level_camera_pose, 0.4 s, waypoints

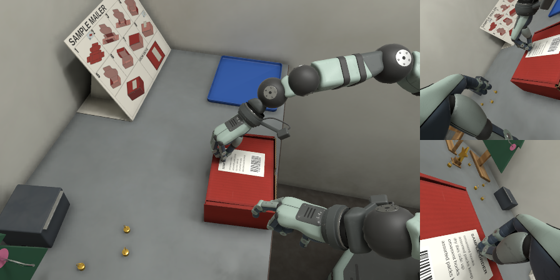R 45 650 545, -13 99 -5, -91 -15 -38, 0, tips 11 37 104, 18 41 105, 3 42 106, -10 42 103. L 138 552 299, -22 97 14, 82 26 -51, 81, tips 12 9 103, 20 -87 105, 6 -88 105, -9 -34 55. Base. Camera 1504, 1 73 68, 100 -2 0
R511662386487599495409485462000t500500500i500500500m500500500r500500500 L534638325478597514582526449081t500500500i500500500m500500500r500500500 B500500500

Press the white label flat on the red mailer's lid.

R511661386487599494409486462000t502501500i499499500m500497499 Lt500501500i500498499m500498500
